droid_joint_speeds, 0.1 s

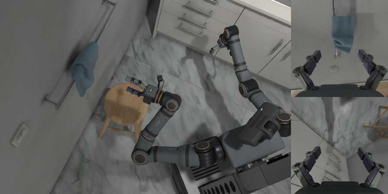R joints 56 0 59 0 -115 0, 641 -216 741, 0 0 -100, 0 100 0, 106. L joints 41 61 134 6 -105 132, 478 463 1136, 70 71 -8, -6 -6 -100, 106. Torso joints 483. Camera -55 719 2584, 29 -20 -94, -36 -93 9

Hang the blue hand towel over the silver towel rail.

done
